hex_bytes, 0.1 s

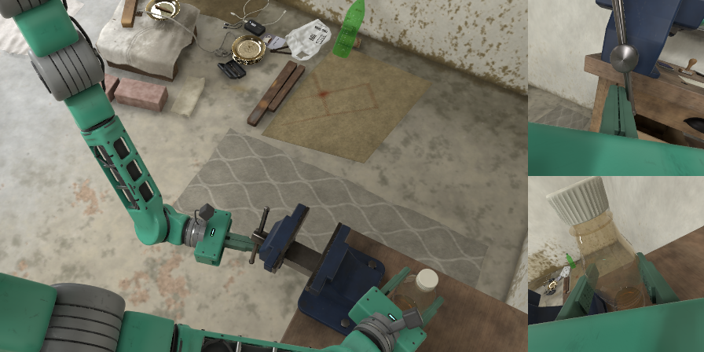R 281 858 264, 69 30 65, 69 0 -73, 62. L 6 990 388, 97 0 -23, -23 0 -97, 0. Base. Camera 986, 0 87 50, 100 0 0

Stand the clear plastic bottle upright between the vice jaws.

800800800800800800C9C8A48A37CF800800800FFF800800800
